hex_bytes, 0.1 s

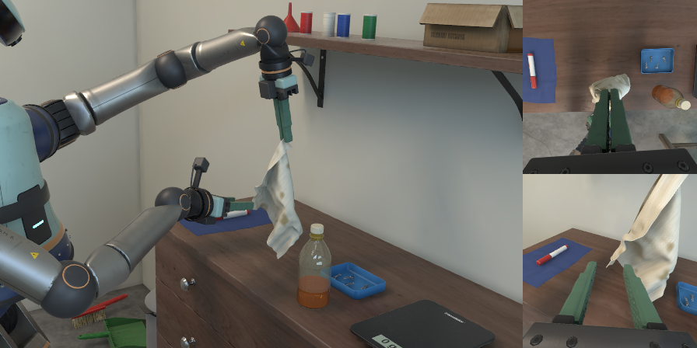R -35 432 1265, 54 25 81, 83 0 -55, 40. L 63 279 1285, 18 97 14, 61 0 -80, 2. Camera 581, 1 28 96, 100 -3 0

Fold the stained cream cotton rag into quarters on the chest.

8048038797E97FD80880C800800800800800800FFF
